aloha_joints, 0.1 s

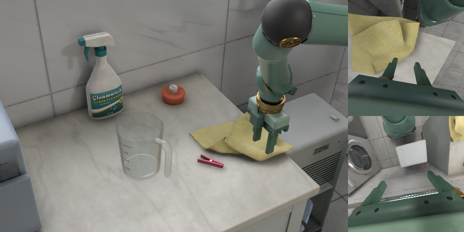R joints 122 8 -102 83 -96 104 -141, 458 6 1155, 0 0 -100, 0 100 0, 110. L joints -22 111 -25 129 78 -43 152, 253 426 870, 1 0 -100, -100 0 -1, 45. Torso joints 359. Camera -478 1116 1750, 67 -39 -63, -49 -87 1
[-0.376, 1.935, -0.437, 2.251, 1.354, -0.749, 2.658, 0.41, 2.134, 0.145, -1.781, 1.456, -1.669, 1.810, -2.463, 1.00, 0.359]

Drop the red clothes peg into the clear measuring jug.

[-0.365, 1.953, -0.448, 2.253, 1.371, -0.735, 2.645, 0.41, 2.134, 0.145, -1.780, 1.456, -1.669, 1.810, -2.463, 1.00, 0.359]
